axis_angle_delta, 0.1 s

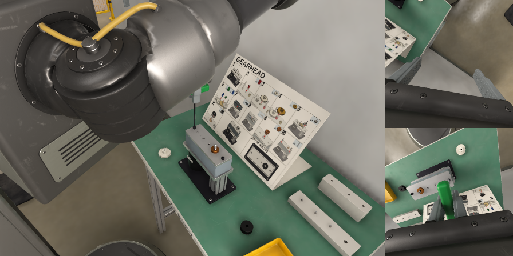R 421 -138 1110, -1 0 -100, 54 84 0, 17. L 582 189 1257, 0 0 -100, 0 100 0, 110. Base. Camera -92 -473 1554, 61 41 -68, 55 -83 0

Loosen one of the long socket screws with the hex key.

right position: 0.0 -0.1 0.1; rotation: 0.06 0.09 -0.99 1.0; gripper: 0.0
left position: 0.1 0.0 0.0
base: 0.0 0.0 0.0
